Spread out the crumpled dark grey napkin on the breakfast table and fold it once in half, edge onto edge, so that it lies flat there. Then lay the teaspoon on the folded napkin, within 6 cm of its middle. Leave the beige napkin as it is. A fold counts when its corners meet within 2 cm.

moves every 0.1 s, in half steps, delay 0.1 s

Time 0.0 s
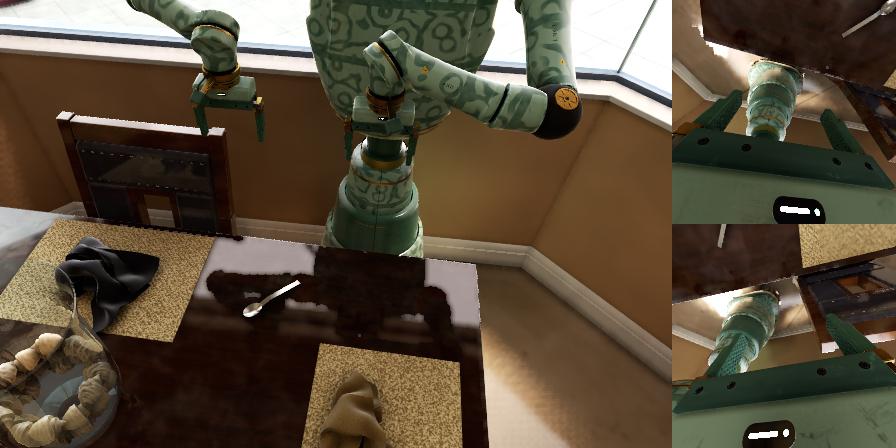C549 R450657448501600500401501511110e398591498 L525657430499600500401499512110e594616415

hold
E509502
E531506
E563513
E596519
E623525
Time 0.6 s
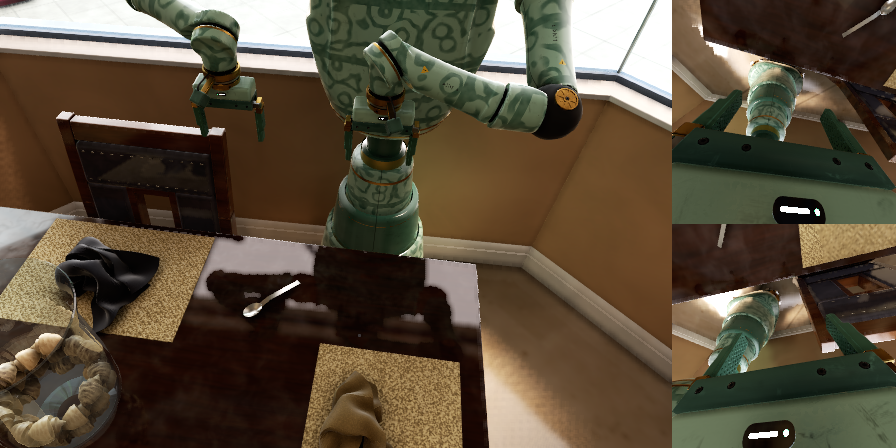C549 R450657448501600500401501511110e398591498 L525657430499600500401499512110e594616415

E638528
E641529
E630526
E608522
E575515
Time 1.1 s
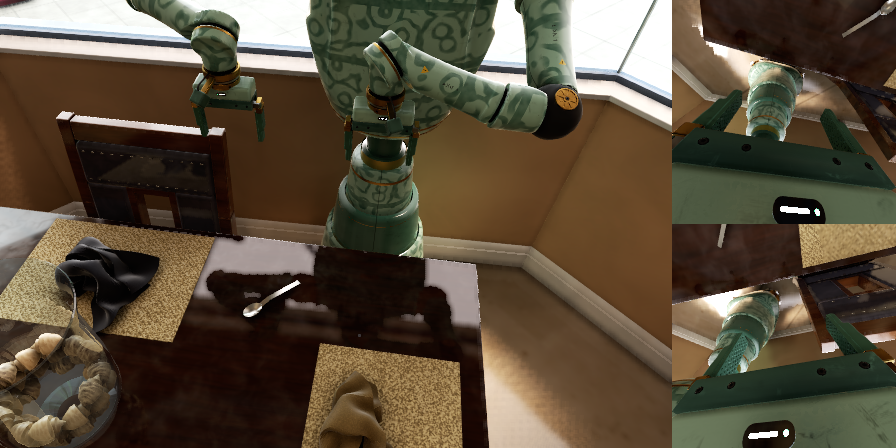C549 R450657448501600500401501511110e398591498 L525657430499600500401499512110e594616415

hold
hold
hold
hold
hold
hold
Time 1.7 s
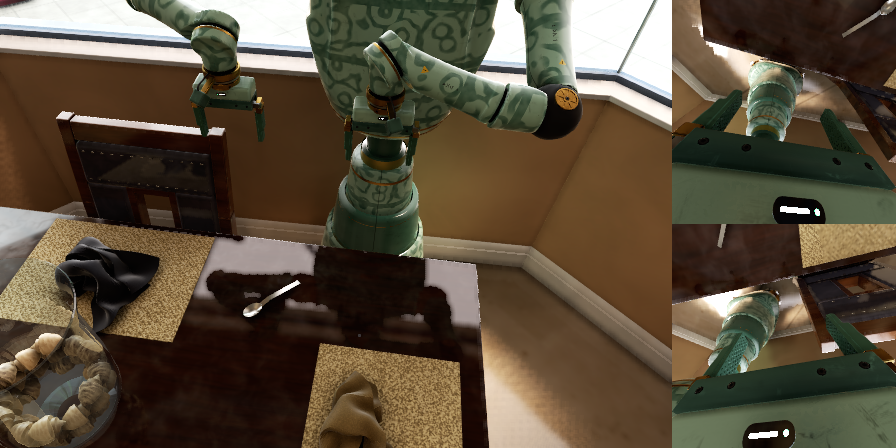C549 R450657448501600500401501511110e398591498 L525657430499600500401499512110e594616415

hold
R478506480496502501495 L521498487494512506494
R457514460491506503490 L539496472487524513487
R452516453489508504500 L546496468484528516500
R452514451489506504495 L546496468484530516494e575540534
R450514452488506502500 L544496468484530516500e574542543
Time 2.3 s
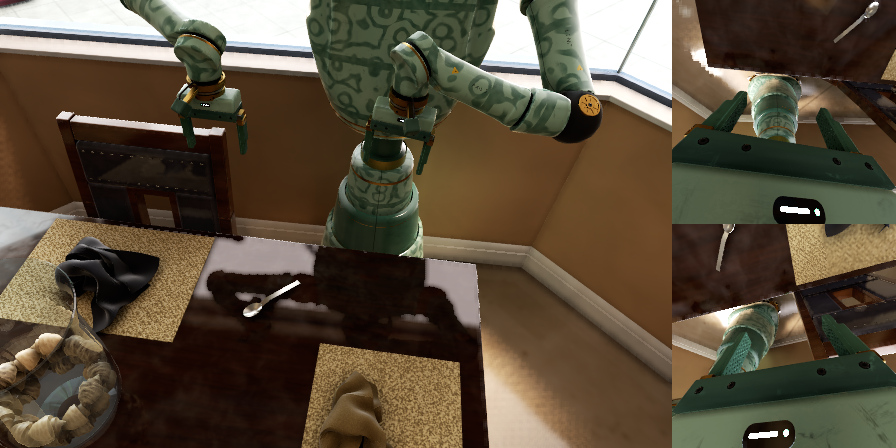C549 R440661438498600493401499516095e398590499 L534656423487599490406491532091e609623420

R450516452488506502495 L542496469484528514493e573536547
R450516453489506504500 L544496468484528514500e572530550
R450516453489508504495 L544496468484528516494
R450516452487508504500 L545494470484528516500
R450514452487506504495 L545494470482528515494
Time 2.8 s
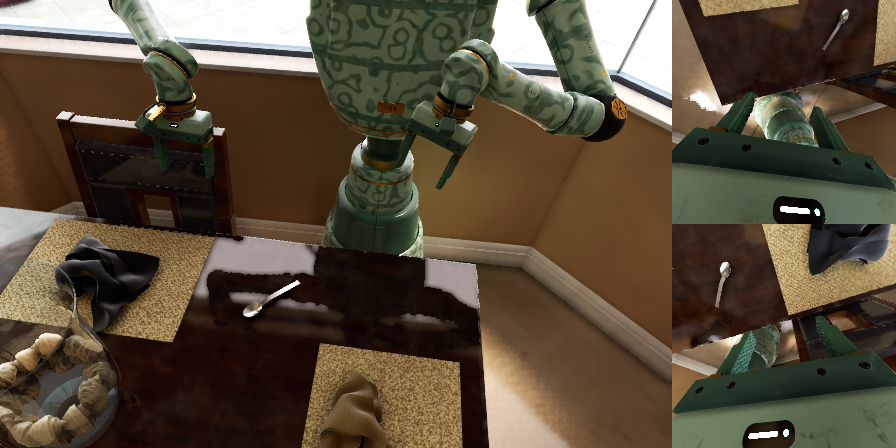C549 R426665425495598483403499522085e398593498 L546655415469593482420485558078e629630434

R450514453489506504500 L543494471482528515500
R450514453489508504495 L542494469484528516493
R450516452489508504500 L545494470484530516500
R450516452487506504495 L545496472484530516494e557488555
R450514452487506504500 L544496473484528516500e549486551
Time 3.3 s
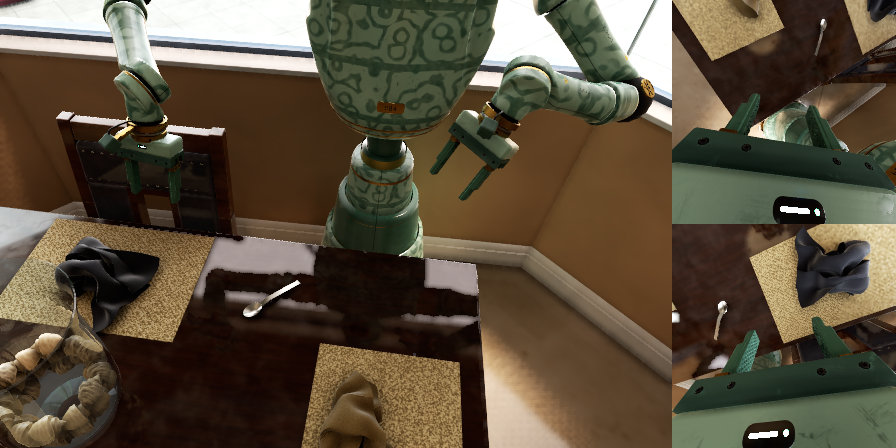C549 R412670411491596473404499529070e400600494 L558653406451584479441485580059e647629449

R450514452489506504495 L543494471484528516493e543482545
R450514452489508504500 L545492470484530516500
R450514453489508504495 L545494472482530517494
R450514452487506504500 L545494472482528517500
R450514453487506504495 L545492472484528516494
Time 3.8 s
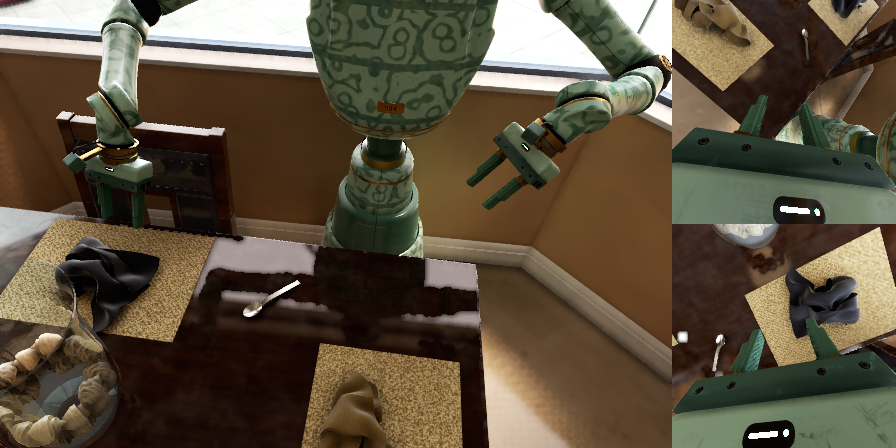C549 R398674398486592464406499535060e403608488 L571651399433573483467492594046e657623459

R450516453489508504500 L544492475484528514500
R453514455489508504500 L542492475484526514500
R471508472 L526496485489516510500
hold
R500498500498500501500 L499500503500502500500
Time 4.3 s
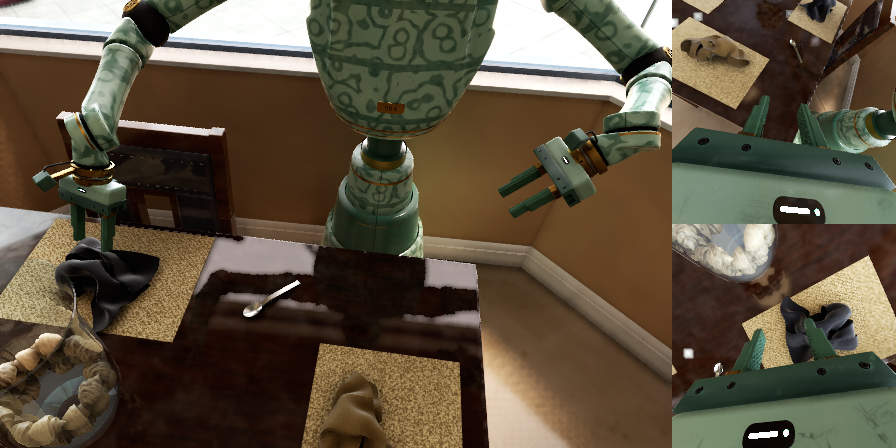C549 R389677389482589459408500539055e406613482 L579650393424564488485500599040e658622462

hold
hold
hold
R500508500e500510500 L500510500e504504499
R500524500e500528500 L500524500e509508495
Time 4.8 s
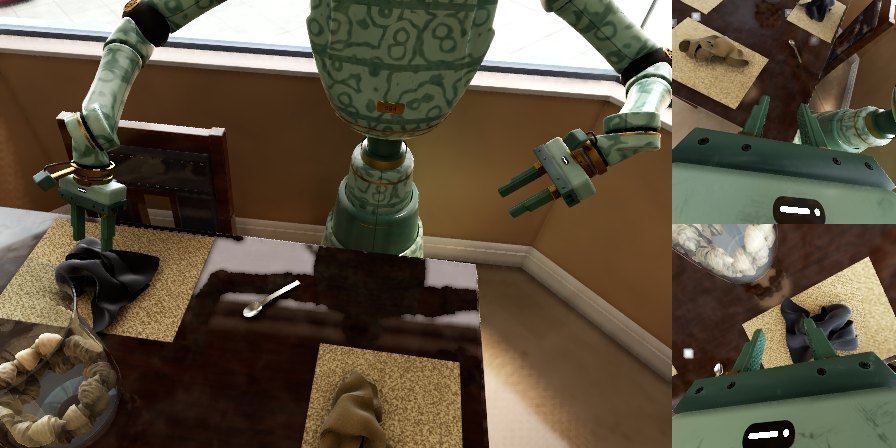C549 R389678389482589458408500539055e406614483 L579651394424564489486500599040e658622461

R500540500e500542500 L500540500e513516494
R500550500e500548500 L502550499e511524494
R500550500e500548500 L500550500e509530495
R500548500e499546498 L501546502e507530496
R501542502e497540499 L501542502e507530496
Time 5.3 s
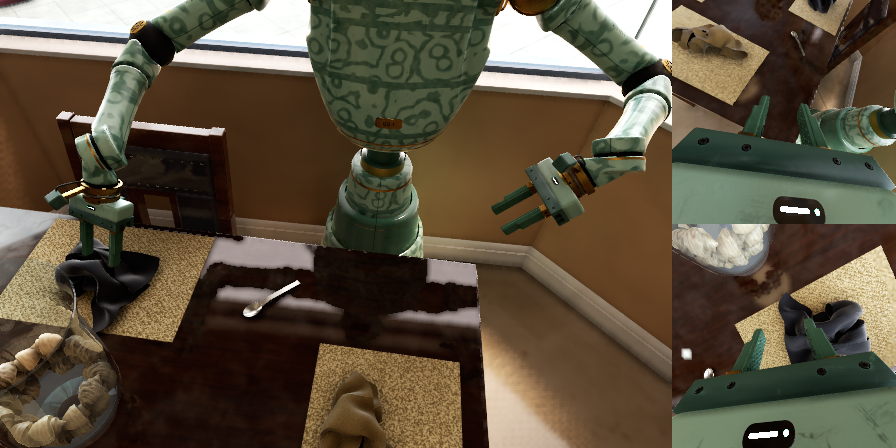C549 R389691389482589458408500539055e407627482 L579664393424564489486500599040e661629460

R501538502e496538501 L501538502e507528496
R500536500e496538501 L500536500e508526493
R500528500e494534500 L500528500e510522492
R500512500e492520503 L501514502e509512495
L501502502
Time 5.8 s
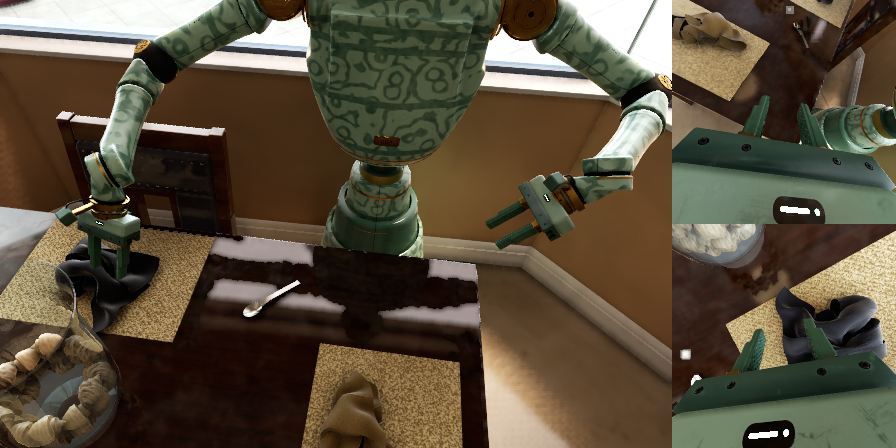C549 R389700389482589458408500539055e405636483 L579672394424564489486500599040e663635458

hold
hold
hold
R488538477
R476574455
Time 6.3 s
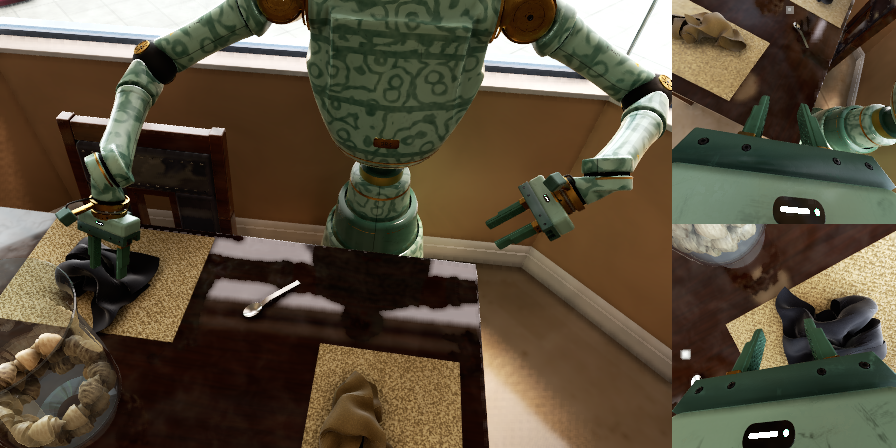C549 R387702387482589458408500539055e407638480 L579672394424564489486500599040e663635458

R474584450
R476574453
R483560463
R488550472
R491542480
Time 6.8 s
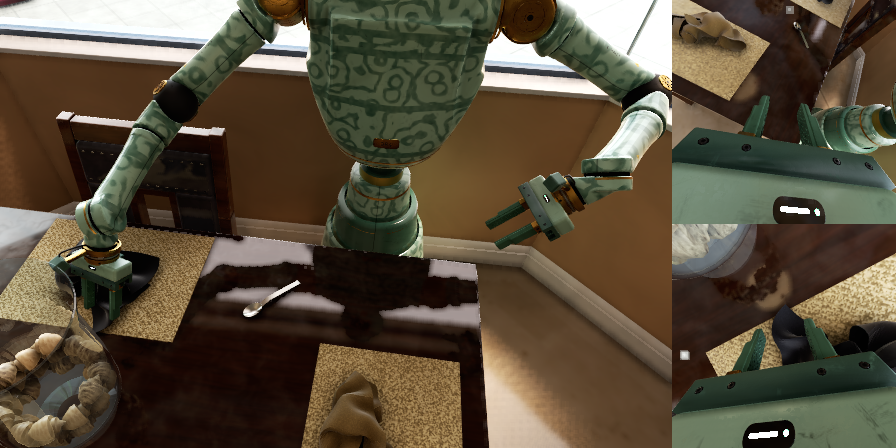C549 R382721376483589458408500539055e420647460 L579672394424564489486500599040e663635458

R493532485
R496518493
hold
R498500501
hold
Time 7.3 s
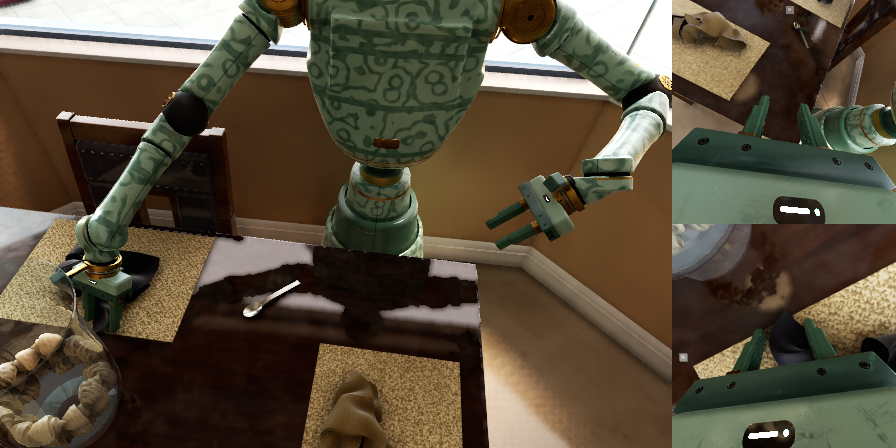C549 R381726374482589458408500539055e425646453 L579672394424564489486500599040e663635458

hold
R502500499500500500460
R500500500499500498460
R500498500500500500460
R501498502500500500492
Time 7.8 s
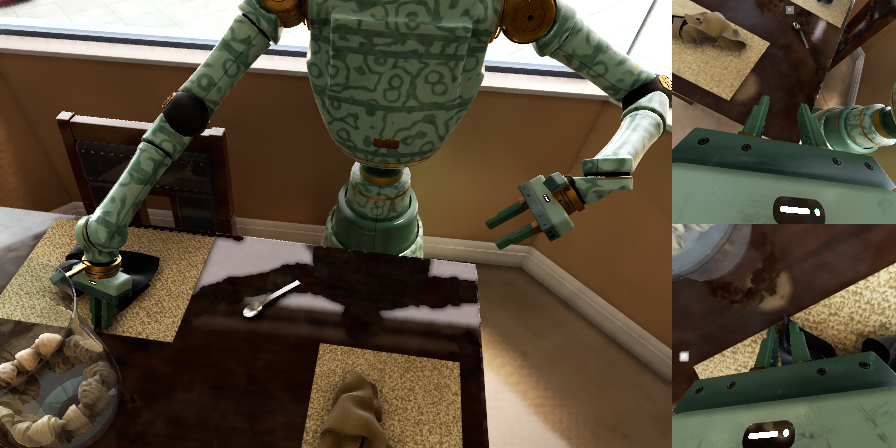C549 R381726373482589458408500539003e426646452 L579672394424564489486500599040e663635458

R501500502500500500495
hold
hold
hold
R499494503
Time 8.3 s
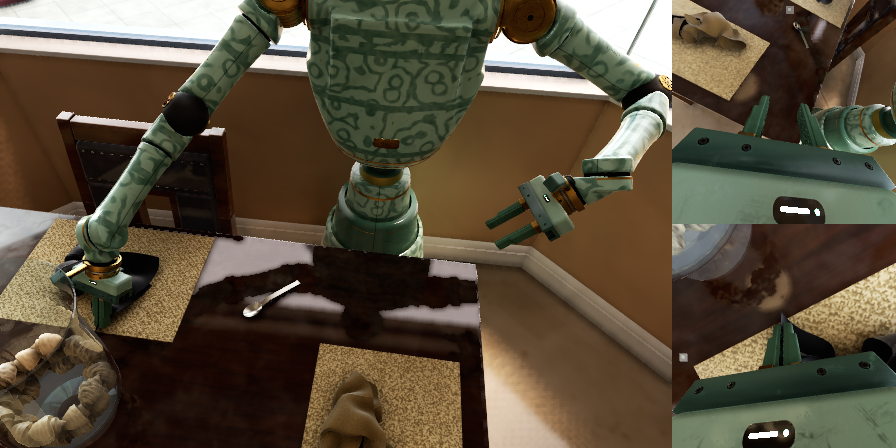C549 R381726373482589458408500539002e425646452 L579672394424564489486500599040e663635458

R501474510
R506452519
R513442525
R520438529
R529436530
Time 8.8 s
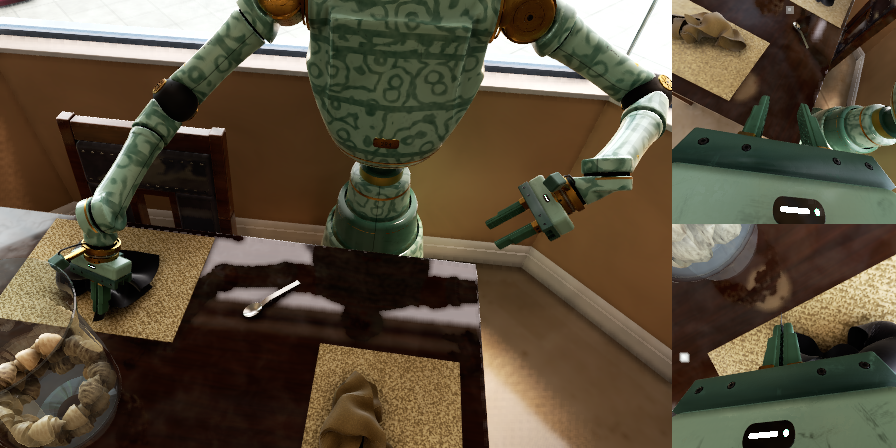C549 R384714378482589458408500539002e415645468 L579672394424564489486500599040e663635458

R534440531
R524462521
hold
hold
hold
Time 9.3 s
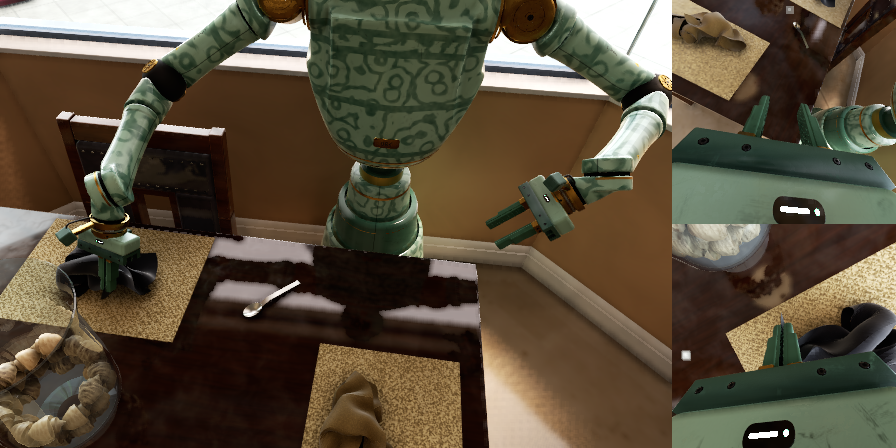C549 R389706382483589458408500539002e410642476 L579672394424564489486500599040e663635458

L501498502
R501488502e498488501 L501490502e502488499
R500474500e503476501 L500476500e500474500
R498458501e507468502 L501460502e499462503
R501450502e505462503 L501450502e501454502
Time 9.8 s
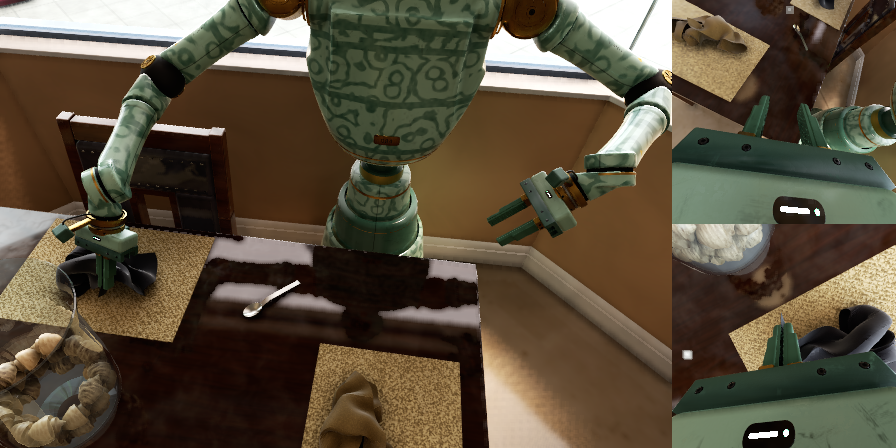C549 R388700382483589458408500539002e410637476 L579667394424564489486500599040e663630458

R501450502e505462503 L501448502e500454500
R500456500e507464502 L500454500e499458503
R500460500e507464502 L498460501e497462503
R500462500e506466500 L498462501e497464503
R501462502e506468500 L500462500e499462503
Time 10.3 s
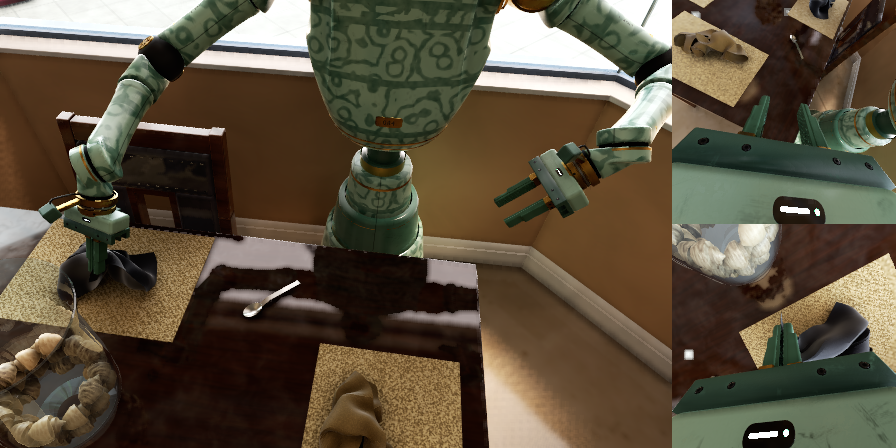C549 R388688383483589458408500539002e412627476 L579654394424564489486500599040e663619458

R501466502e508470499 L502466499e499464503
R500478500e512474498 L500478500e495470504
Re509488497 L501492502
hold
hold
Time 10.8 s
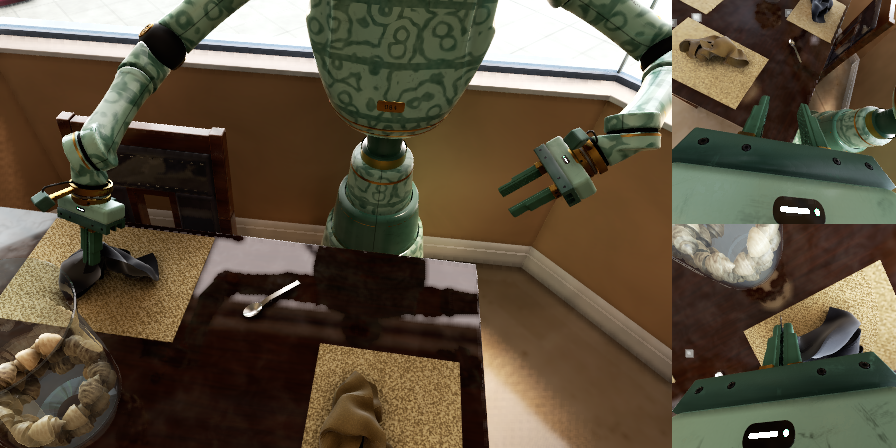C549 R389683383483589458408500539002e414622475 L579650394424564489486500599040e662613459

hold
hold
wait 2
R507482502498492501500 L496510499500498500500
R515466506498482501500 L489524499499496503500
R520456508497476499500 L486532503498496507500
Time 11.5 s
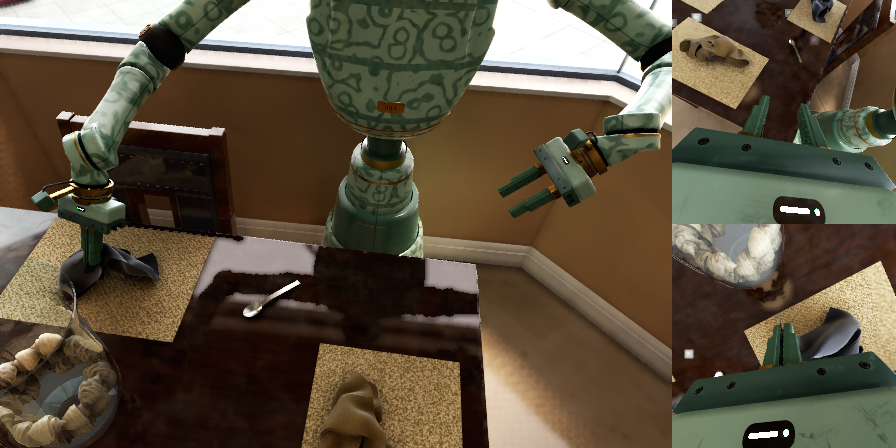C549 R389680383484589457406500535002e412621478 L578651393424564488485500599040e662614459

R522452507497474499500 L486536503498496507500
R525444506497470499500 L484540501498496507500
R528438507497466497500 L483546499498494507500
R530434509497462497500 L481548500499494509500
R531432511497462497500 L481548500499494509500
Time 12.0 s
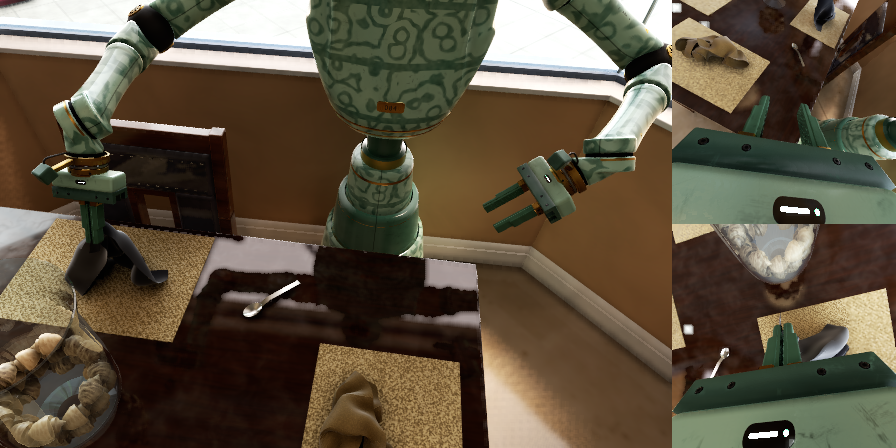C549 R396666385497587451400501508002e406613484 L574663393420558484481500598040e657623462

R532430508497462497500 L481550500496494508500
R533430510497462499500 L481550500496494508500
R533430510497462499500 L481546500499494509500
R535430511497462497500 L483542499498494507500
R541426509497464497500 L485536501497496505500
